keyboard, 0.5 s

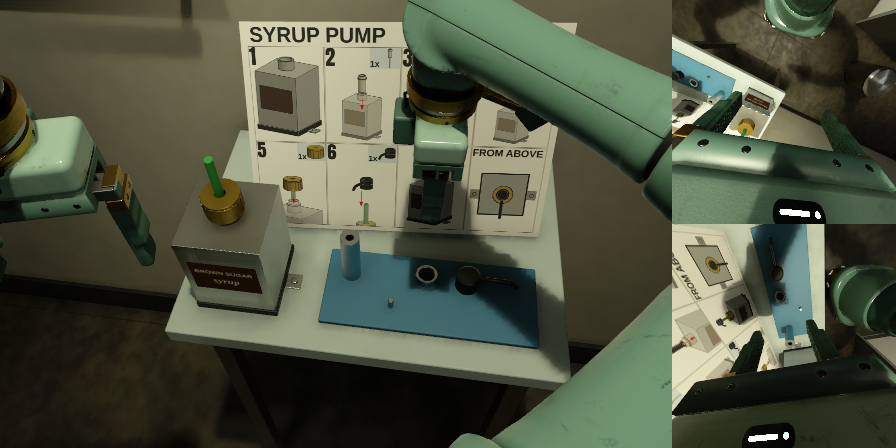R 80 483 415, -1 100 0, -13 0 -99, 60. L -232 359 250, 0 100 0, -99 0 -10, 110. Camera 696, -4 79 61, 100 6 0

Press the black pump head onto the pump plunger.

R> d51 f59 s5 e2 x2
